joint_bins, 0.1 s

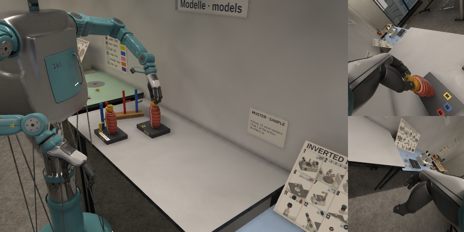R joints -17 58 -5 121 30 -53 36, 367 -370 176, 1 0 -100, 100 0 1, 65, tips 15 7 125, 21 87 126, 4 87 125. L joints 62 78 -93 106 -91 26 158, 392 342 189, 0 0 -100, -73 69 0, 20, tips 15 -29 125, 21 -64 126, 4 -65 125. Torso joints 489. Base. Camera 851 -1048 750, -22 89 -41, 97 25 0

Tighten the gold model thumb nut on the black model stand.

128 128 128 128 128 128 128 174 128 128 128 128 128 128 128 128 128 128 128 128 128 128 128 128 14 128 128 128 128 128 128 128 128 128 128 128 128 128
